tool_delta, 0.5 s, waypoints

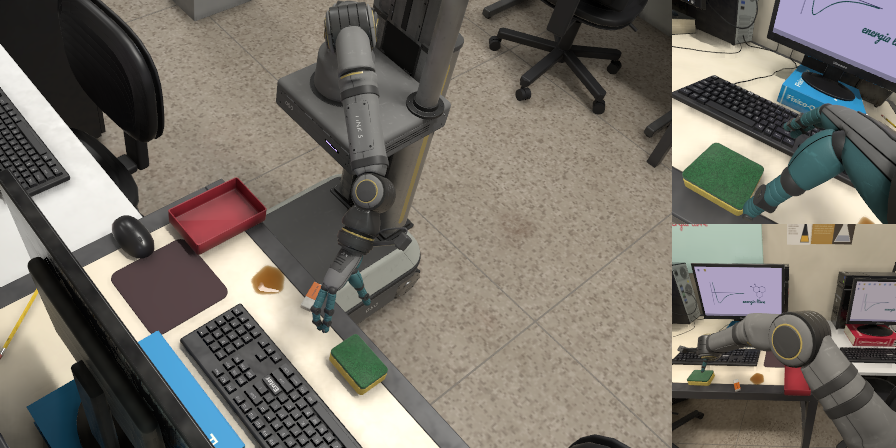R 152 1104 697, 25 89 -38, -78 -4 -62, 81, tips 13 -10 103, 18 89 104, 3 89 105. Camera 1218, 9 77 63, 99 -12 0

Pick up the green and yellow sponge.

R539501537499506501500t500500500i500500500m500500500
